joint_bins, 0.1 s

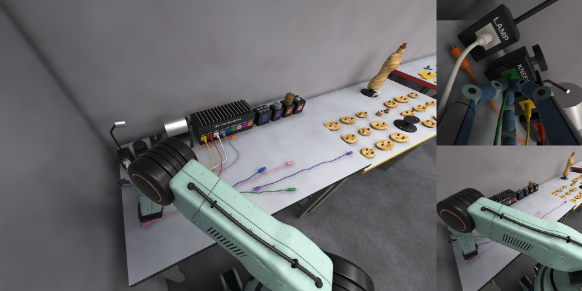R joints -38 58 98 39 -71 42, 595 328 48, 99 4 -15, 11 -84 54, 2, tips 0 -10 147, 7 3 147, -9 4 148. Torso joints 255. Base. Camera 45 181 681, 62 -24 -75, -37 -93 0

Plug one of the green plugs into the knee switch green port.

128 128 128 128 128 128 0 128 128 128 128 128 128 128 128 128 128 128 128 128
